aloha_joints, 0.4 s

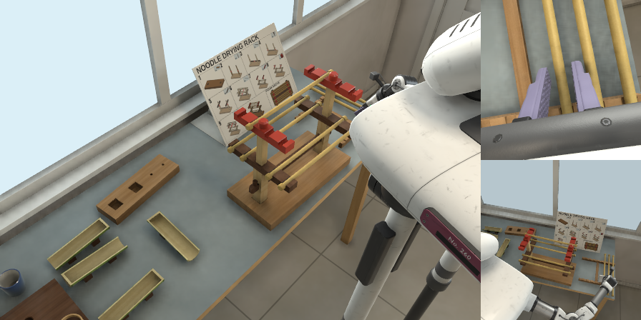R joints 87 72 -90 77 -88 56 -36, 763 -391 34, 54 19 -82, 33 -94 0, 26. Torso joints 682. Base. Camera -159 610 1100, 61 -32 -72, -47 -88 0
[1.513, 1.264, -1.570, 1.336, -1.531, 0.982, -0.621, 0.23, 0.682, 0.000, 0.000, 0.000]

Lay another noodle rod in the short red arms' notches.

[1.491, 1.256, -1.573, 1.313, -1.537, 0.967, -0.623, 0.23, 0.682, 0.000, 0.000, 0.000]
